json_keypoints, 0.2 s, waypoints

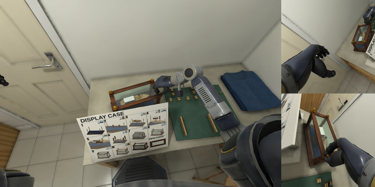R 477 -179 979, 2 1 -100, 49 87 2, 3, tips 16 36 123, 23 51 122, 6 57 123, -10 40 60, -21 40 55. L 374 413 1260, 18 -11 -98, -85 49 -21, 66, tips 15 -6 125, 21 -87 125, 4 -87 125, -12 -88 122, -27 -89 109. Base. Head -9 56. Camera 97 -8 1578, 55 -8 -83, -15 -99 0
{"right": {"points": [474.3, -179.6, 1099.3, 471.2, -188.5, 979.2, 482.5, -168.6, 979.6], "thumb": [15.6, 36.3, 123.3], "index": [22.7, 51.4, 122.4], "middle": [6.1, 57.1, 123.2], "ring": [-9.8, 39.9, 60.1], "little": [-21.1, 39.8, 54.6]}, "left": {"points": [351.9, 426.3, 1377.0, 337.4, 434.4, 1250.6, 410.1, 392.4, 1268.8], "thumb": [15.2, -6.4, 124.8], "index": [21.5, -87.2, 125.4], "middle": [4.1, -87.4, 125.4], "ring": [-12.4, -87.7, 121.6], "little": [-27.1, -88.7, 109.3]}, "base": [0.0, 0.0, 0.000], "head": [-0.148, 0.986]}

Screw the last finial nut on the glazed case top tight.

{"right": {"points": [475.4, -179.6, 1079.9, 469.8, -187.4, 959.8, 482.0, -171.5, 959.9], "thumb": [19.1, 66.0, 108.9], "index": [21.2, 42.6, 119.2], "middle": [5.3, 43.4, 117.6], "ring": [-9.9, 40.0, 58.8], "little": [-20.9, 40.0, 53.1]}, "left": {"points": [353.7, 425.5, 1376.8, 339.2, 433.7, 1250.5, 411.9, 391.7, 1268.5], "index": [21.5, -87.0, 125.4], "middle": [4.1, -87.7, 125.3], "ring": [-12.1, -88.1, 121.6], "little": [-27.5, -89.7, 109.0]}, "base": [0.0, 0.1, 0.000]}
